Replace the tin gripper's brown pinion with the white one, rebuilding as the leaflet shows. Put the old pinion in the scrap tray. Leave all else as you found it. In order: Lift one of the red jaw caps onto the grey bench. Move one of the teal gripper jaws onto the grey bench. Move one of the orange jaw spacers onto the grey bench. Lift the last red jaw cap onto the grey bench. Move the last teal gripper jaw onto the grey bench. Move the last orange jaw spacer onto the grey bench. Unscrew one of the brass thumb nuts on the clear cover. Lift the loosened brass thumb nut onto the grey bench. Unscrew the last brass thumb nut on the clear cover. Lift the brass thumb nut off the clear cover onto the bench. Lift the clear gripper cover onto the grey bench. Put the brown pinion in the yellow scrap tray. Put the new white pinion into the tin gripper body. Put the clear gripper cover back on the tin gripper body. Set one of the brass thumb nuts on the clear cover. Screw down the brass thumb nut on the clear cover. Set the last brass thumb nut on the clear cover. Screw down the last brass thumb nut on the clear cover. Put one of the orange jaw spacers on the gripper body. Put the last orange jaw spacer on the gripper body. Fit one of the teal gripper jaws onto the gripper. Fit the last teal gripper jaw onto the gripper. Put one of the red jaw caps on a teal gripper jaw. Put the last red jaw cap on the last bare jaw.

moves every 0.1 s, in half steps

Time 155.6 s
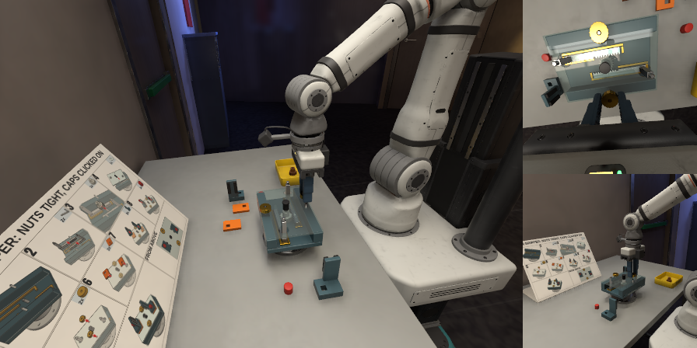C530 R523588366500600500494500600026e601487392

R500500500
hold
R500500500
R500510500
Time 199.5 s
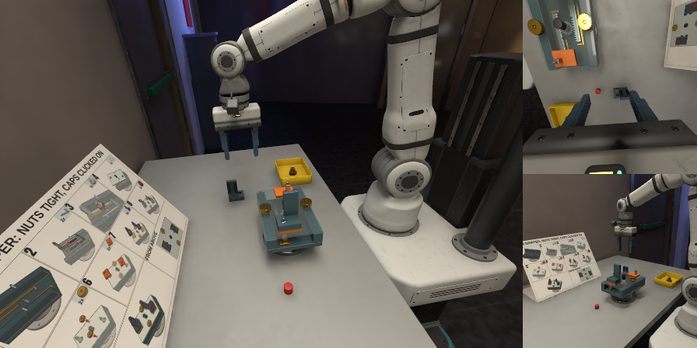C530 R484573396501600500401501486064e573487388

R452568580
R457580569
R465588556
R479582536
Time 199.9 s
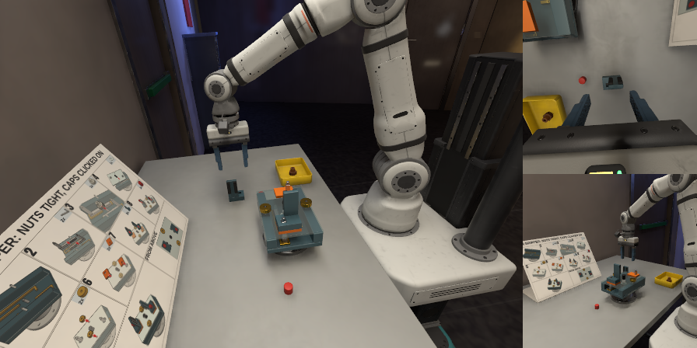C530 R475590409501600500401501486064e558490393

R491566518
R496538505
R499514502
hold
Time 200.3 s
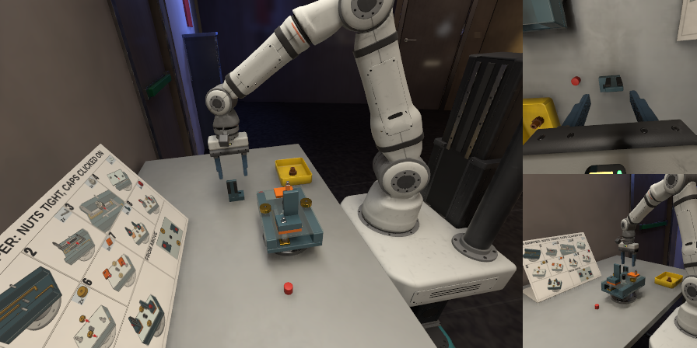C530 R475597411500600500401500486064e553492394

hold
R500524500
R500550500
R500572500
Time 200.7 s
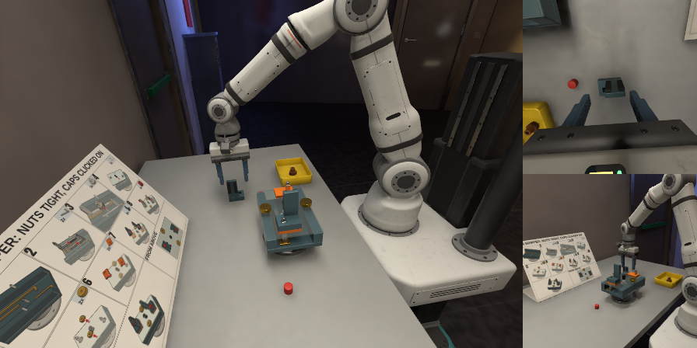C530 R475604411500600501401500486064e551493395

R502580501
R502568501
R500548500
R500524500
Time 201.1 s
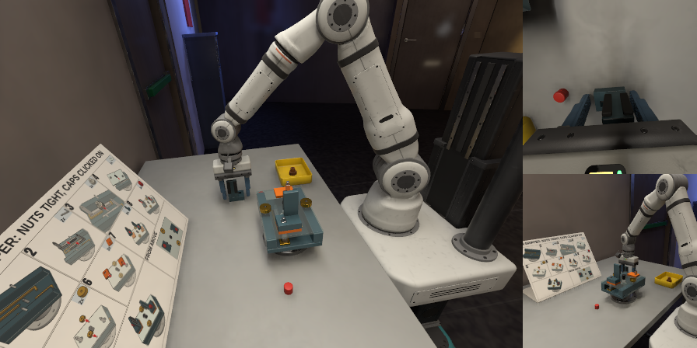C530 R475617411500600500401500486064e543497396

hold
hold
R502498501500500500460
R500500500500500500460
R500500500500500500460
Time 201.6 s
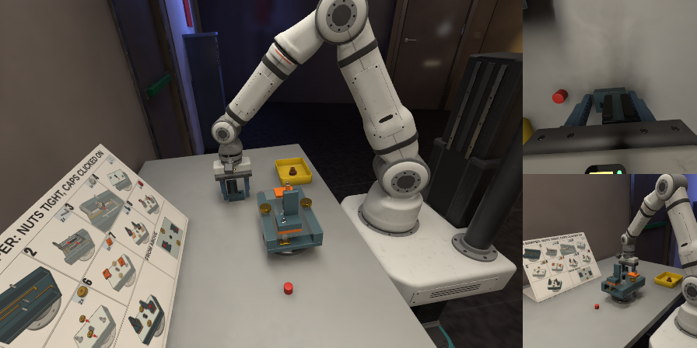C530 R475617411500600501401500486055e542497397

R500500500500500500460
R500500500500500500490
R500500500500500500490
R500500500500500500490
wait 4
R503474497
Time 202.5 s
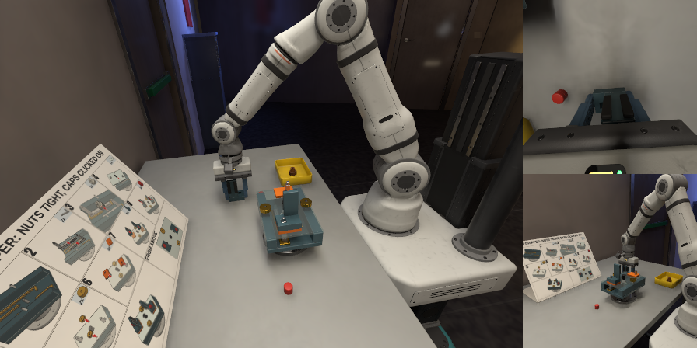C530 R475617411500600500401500486049e542497397

R508446494
R519424485
R533416474
R544414465
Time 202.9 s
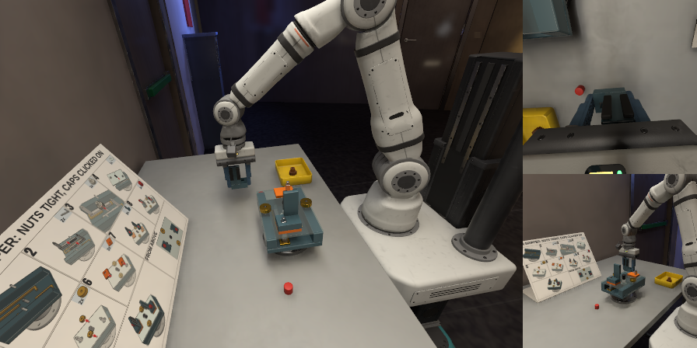C530 R480601407500600501401500486049e554492394

R552420459
R557430454
R563438450
R568448445
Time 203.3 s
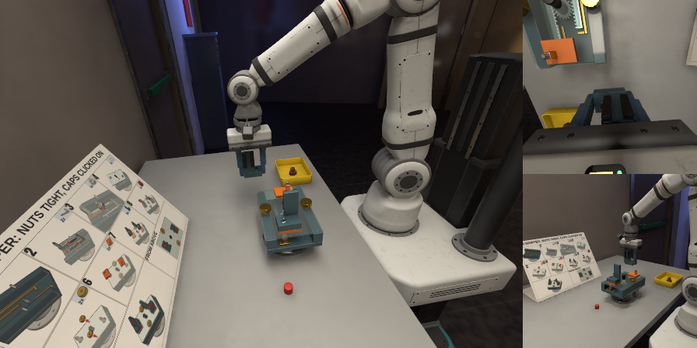C530 R492586396500600501401500486049e573487389

R571460442
R574478439
R574494440
R560504453
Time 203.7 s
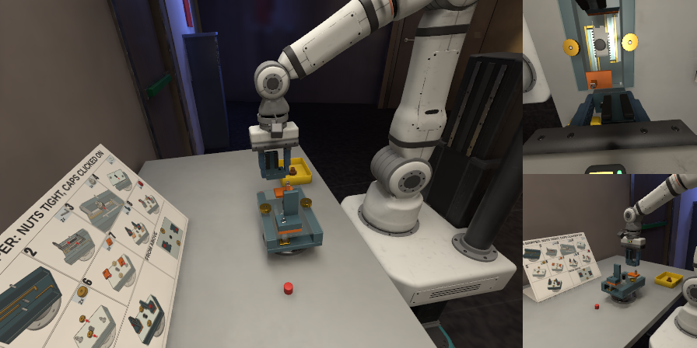C530 R508583384500600501401500486049e590486388

R541506466
R520506483
hold
R500500500
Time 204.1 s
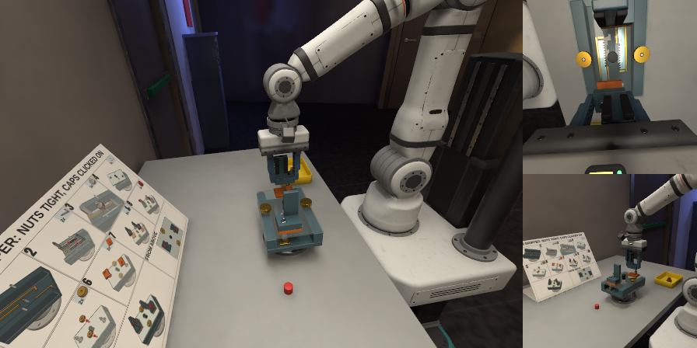C530 R511584380500600500401500486049e595486388

hold
R500502500
R500514500
R501526498
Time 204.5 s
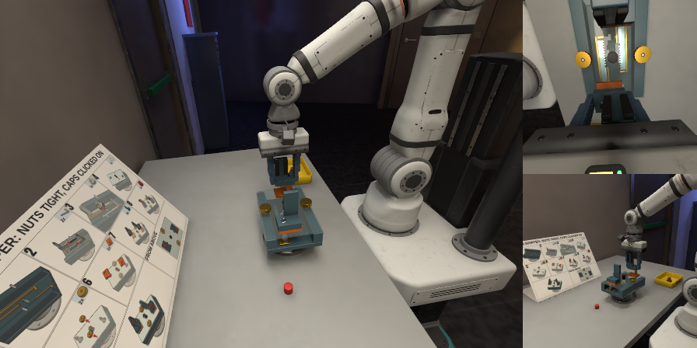C530 R512586380500600500401500486049e594486388

R501528498
R500526500
R500522500
R500518500
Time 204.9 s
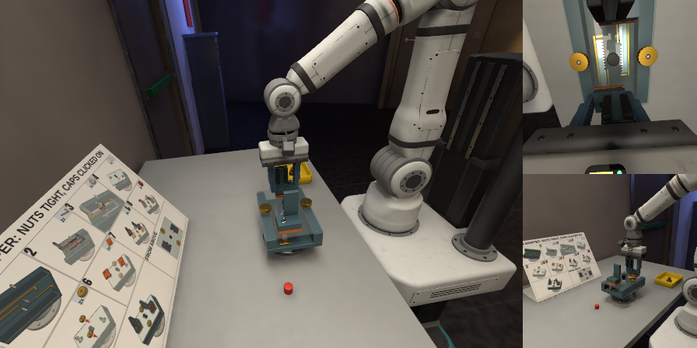C530 R511591380500600500401500486049e591486388

R500510500
hold
hold
R500504500500500500515
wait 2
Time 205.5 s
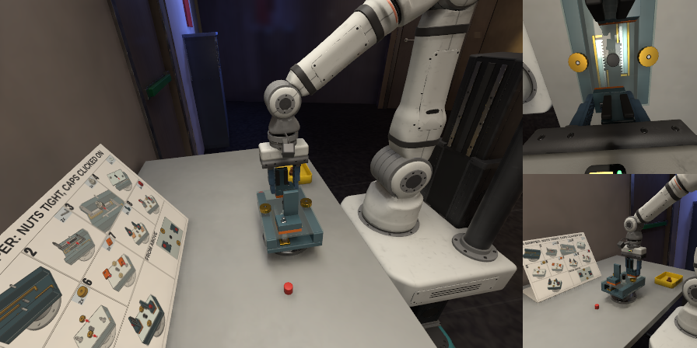C530 R511592380500600500401500486053e590486388

hold
hold
hold
hold
hold
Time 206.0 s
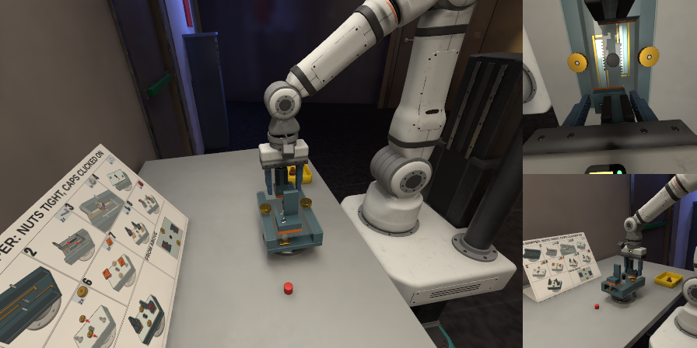C530 R511592380500600500401500486064e590486388

R499472504
R495448511
R482442534
R465456561500500500467
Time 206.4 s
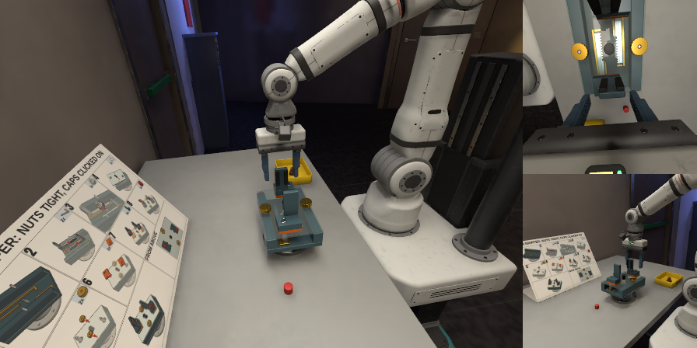C530 R509583385500600500401500486064e593486388

R454494578
R453536582
R457566577
R461582570
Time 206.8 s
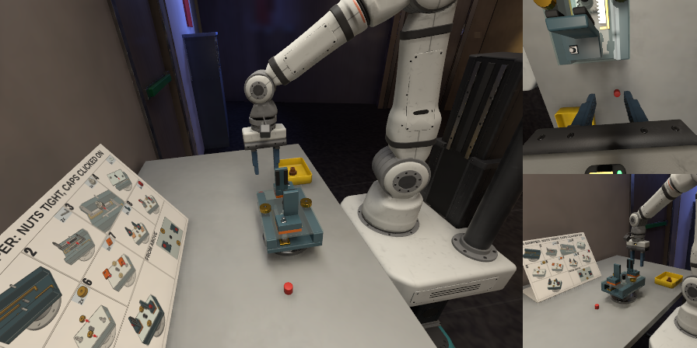C530 R500591402500600500401500486041e581486389

R468594557
R474598546
R485586529
R494564515
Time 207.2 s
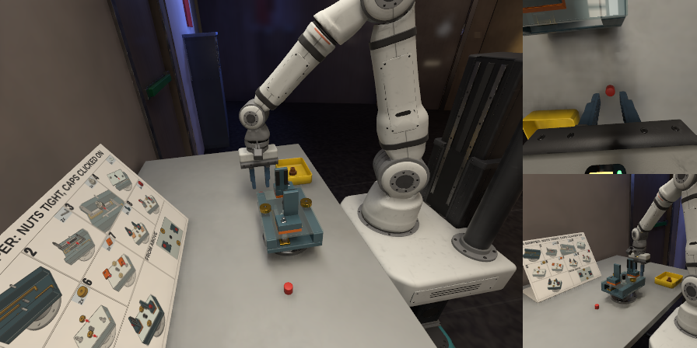C530 R495609411501600500401500486031e563489393

R499534504
R500512500
hold
hold
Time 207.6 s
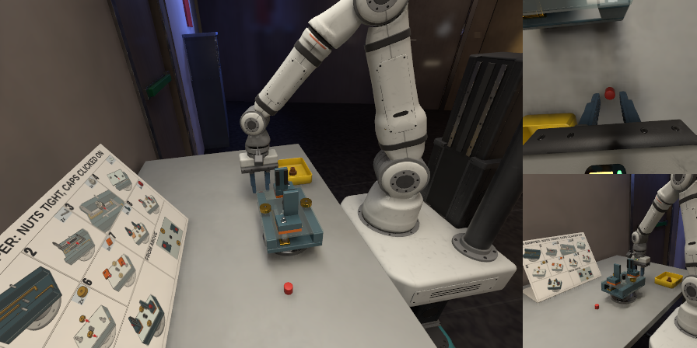C530 R495612411500600500401500486031e560490394

R500512500
R500524500
R500526500
R500520500
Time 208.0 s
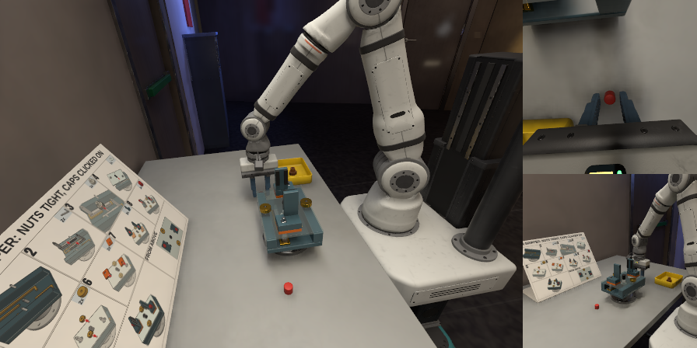C530 R495616411500600500401500486031e557491395

R500510500
R500504500
hold
R500500500500502500468
hold
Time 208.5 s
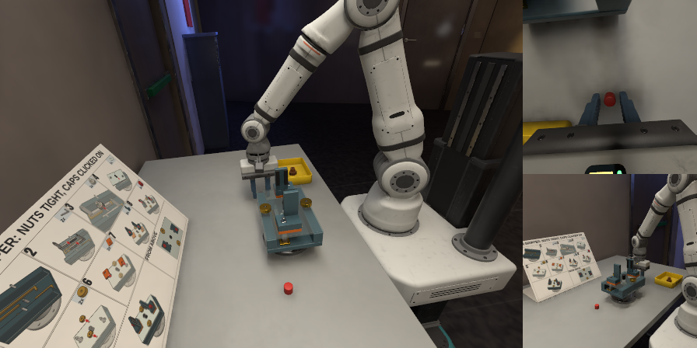C530 R495617411500600500401500487031e556491395

hold
hold
hold
hold
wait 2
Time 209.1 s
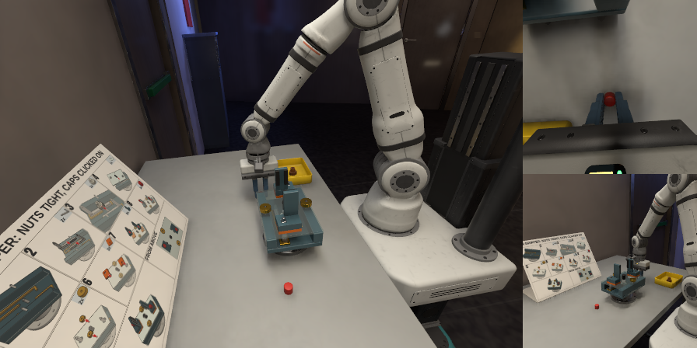C530 R495617411500600500401500487018e556491395

R502472499
R503444497
R508418488
R515408477
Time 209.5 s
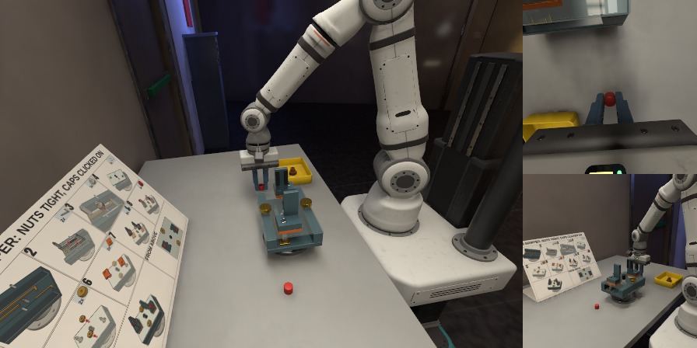C530 R496607410500600501401500487018e564489393

R525408466
R532414455
R538426442
R545438432498498499500
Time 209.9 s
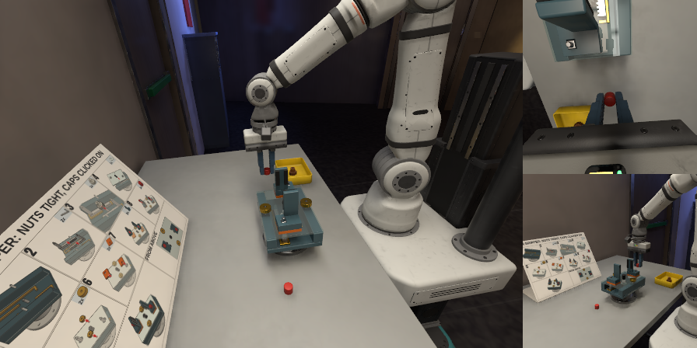C530 R502589400499600501401500487018e583486388

R554456424
R554474424
R543494438499500498500
R529508458
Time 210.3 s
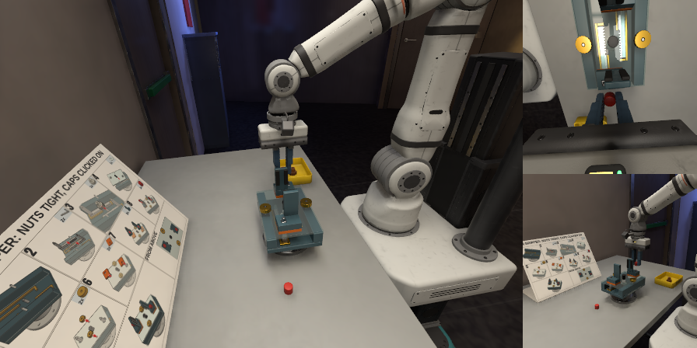C530 R512582385499600501401500486018e597486388

R514510479
hold
R501500498
hold
R500502500
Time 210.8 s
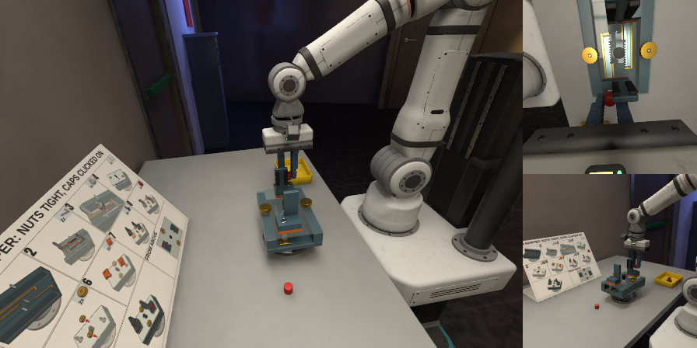C530 R514584382500600500401500486018e598486388

R500512500
R500522500
R500526500
R500522500
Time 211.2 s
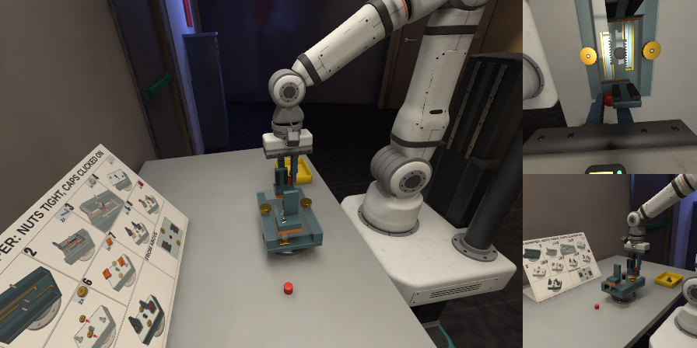C530 R514587382500600500401500486018e596486388

R500514500
hold
hold
R500504500
R500498500
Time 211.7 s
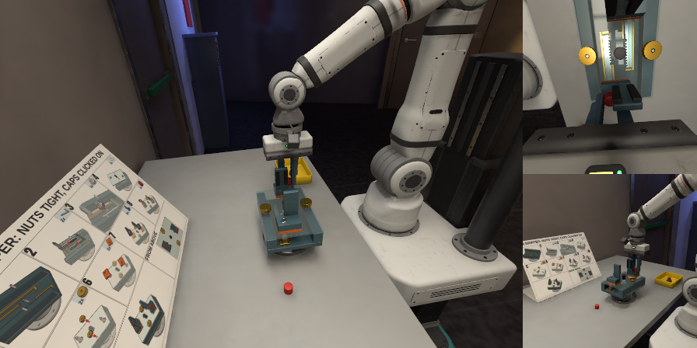C530 R514588382500600500401500486018e595486388

hold
R500496500
hold
R500498500
R500498500500500500514
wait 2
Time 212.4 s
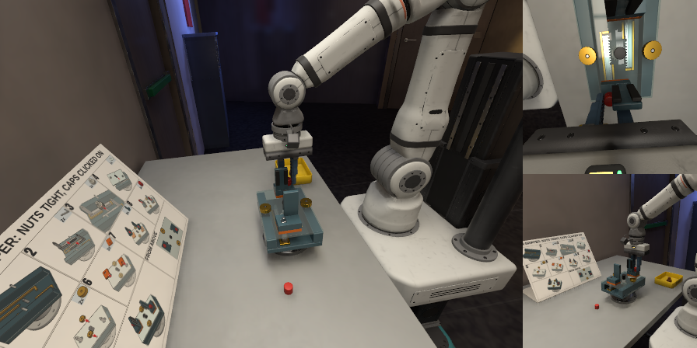C530 R514588382500600500401500486019e595486388

hold
hold
hold
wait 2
R500472500
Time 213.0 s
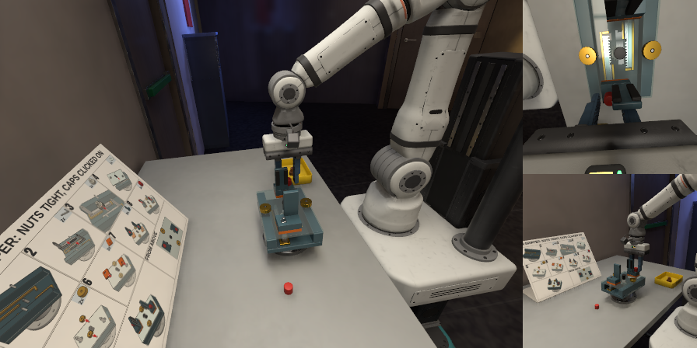C530 R514587382500600500401500486032e595486388

R500440500
R500414500
R499402498
R498402491
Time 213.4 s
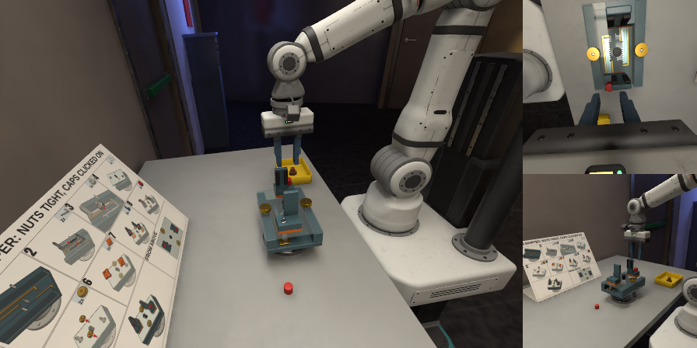C530 R514571382500600500401500486032e602487389

R500414479
R496446451
R492480421
R491506403
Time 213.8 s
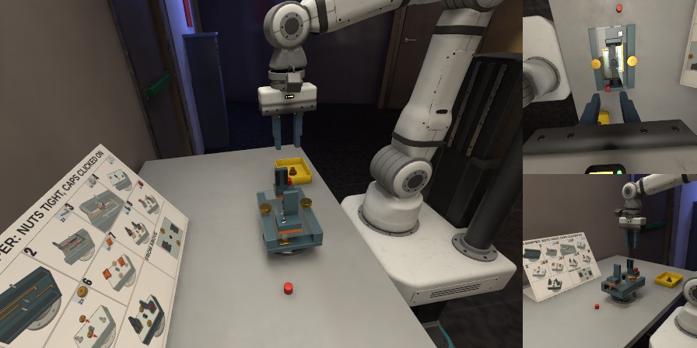C530 R513559372500600501401500486032e602487391

R491520397
R493534396
R492546400
R492558408
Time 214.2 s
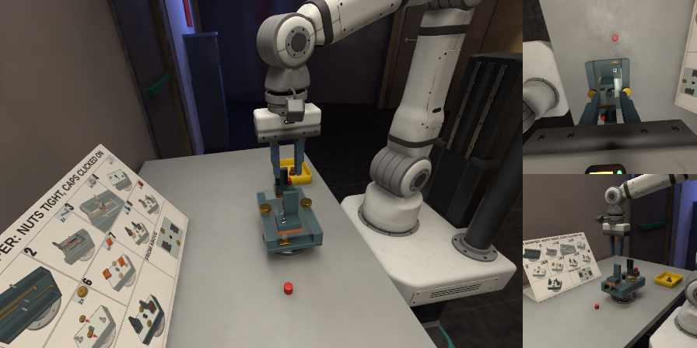C530 R511565351500600501401500486032e592486389

R494568415
R495580426
R496590436
R495598446
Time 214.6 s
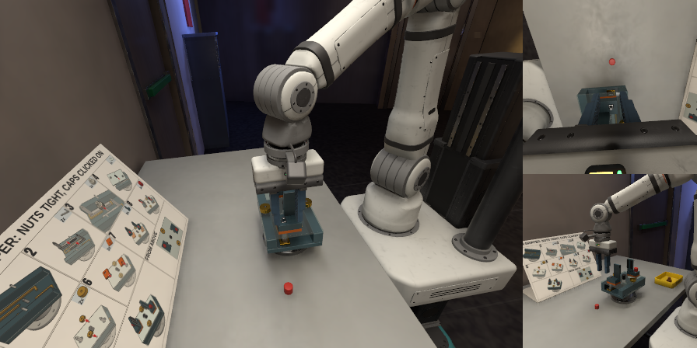C530 R509581335500600501401500486032e579486382

R496602457
R498604470
R500604479
R500590487
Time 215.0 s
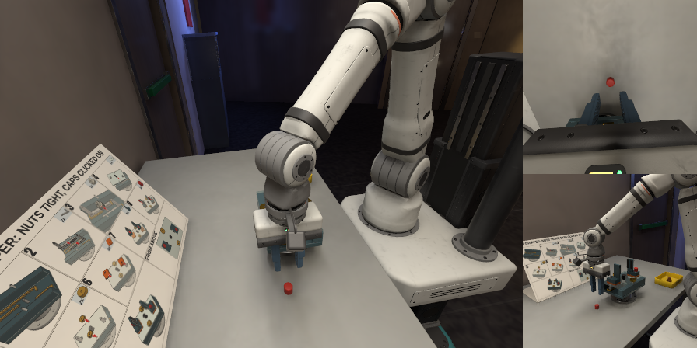C530 R508603327500600500401500486032e567489372

R499570496
R500538500
hold
hold
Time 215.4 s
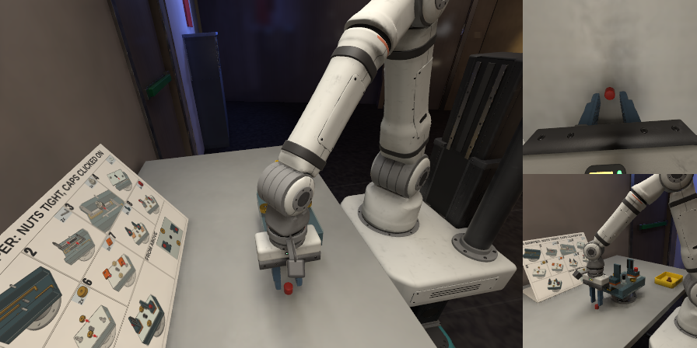C530 R508612327500600500401500486032e562491368

hold
R500512500
R500522500
R500526500
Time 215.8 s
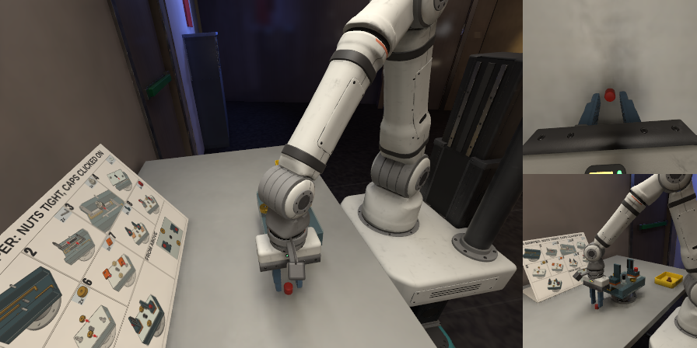C530 R508615327500600500401500486032e561492367

R500520500
hold
R500504500
R500500500500502500468
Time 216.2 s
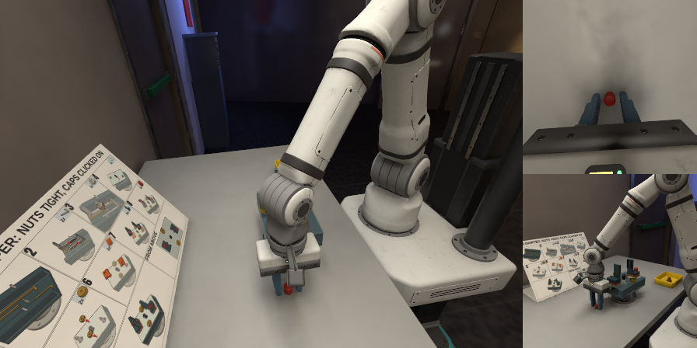C530 R508617327500600500401500486032e559492366

hold
hold
hold
hold
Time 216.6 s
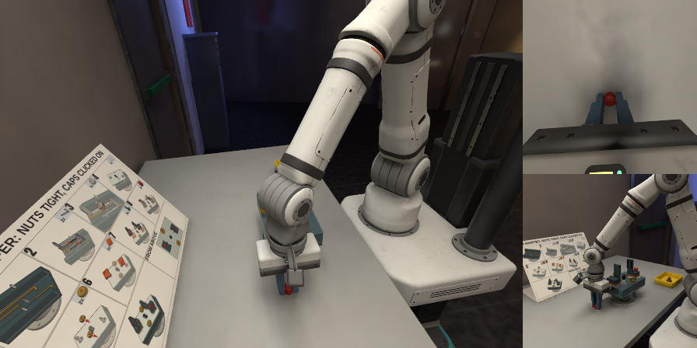C530 R508617327500600500401500487018e559492366

hold
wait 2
R500470500
R499438502
R502410509
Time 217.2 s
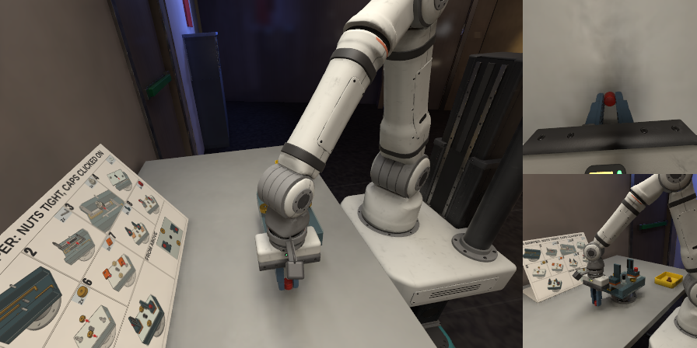C530 R508611327500600500401500487018e563491368

R500396515
R498392527
R499398539
R500422558
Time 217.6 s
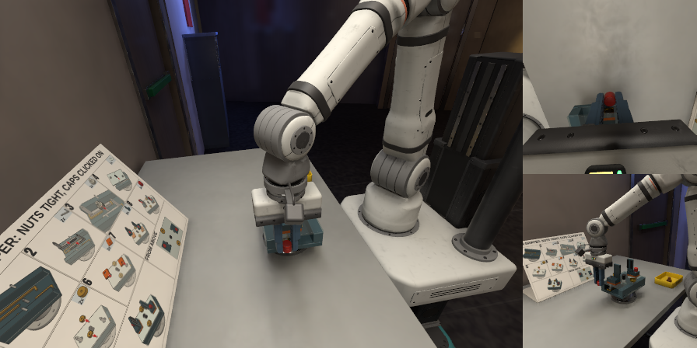C530 R508589332500600499401500487018e575487379

R499450573502498501500
R498482570
R499504554
R498508529
